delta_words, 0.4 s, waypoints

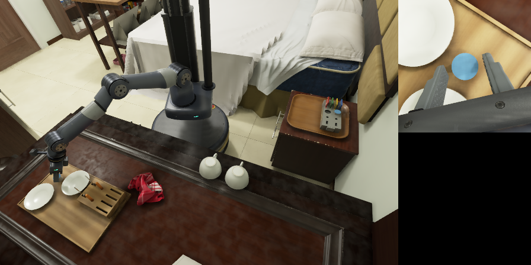R -752 833 500, -45 87 -21, -41 0 91, 49. Base. Camera 996, -6 75 65, 100 8 0

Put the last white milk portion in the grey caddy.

R left 3 down 10 tipleft 1 close 17
